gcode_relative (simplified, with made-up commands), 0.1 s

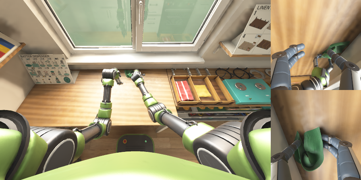R 750 -13 805, 38 -1 -93, -93 1 -38, 54, tips 0 -50 145, 12 21 146, -12 21 147. L 641 141 908, 21 -24 -95, 97 18 16, 61, tips 0 40 146, 12 -38 147, -12 -38 147. Base. Head 0 58. Camera 104 1 1585, 53 0 -85, 0 -100 0

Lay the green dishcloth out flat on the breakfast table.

T1 G91 G1 X-0.3 Y-1.3 Z-0.4 A0.0 B0.0 C0.0 S54.7
T2 G91 G1 X0.0 Y0.0 Z0.0 A0.0 B0.0 C0.0 S60.9
